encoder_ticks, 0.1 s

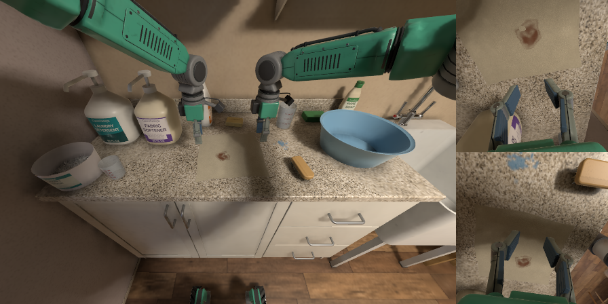R joints 113 16 61 77 -63 -75 -44, 587 -121 1009, -1 0 -100, -100 -9 1, 43. L joints 131 -4 26 79 -21 -56 -52, 575 104 1008, 0 1 -100, -100 -10 0, 44. Torso joints 327. Base. Head 0 42. Camera 130 -1 1337, 74 0 -67, 0 -100 0
3331,2227,2743,2922,1337,1194,1551,43,3536,2004,2342,2946,1808,1414,1456,44,327,0,0,2048,2048,2526

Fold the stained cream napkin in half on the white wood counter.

3291,2216,2733,2887,1315,1218,1534,43,3494,1995,2334,2931,1803,1444,1457,44,326,0,0,2048,2048,2526
